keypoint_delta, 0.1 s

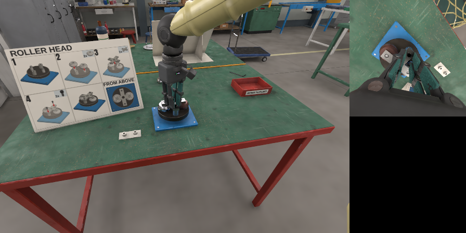R -7 338 503, 0 100 0, -78 0 -62, 19. Camera 1264, 0 64 77, 100 0 0

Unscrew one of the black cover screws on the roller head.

R506500503513500483488500516
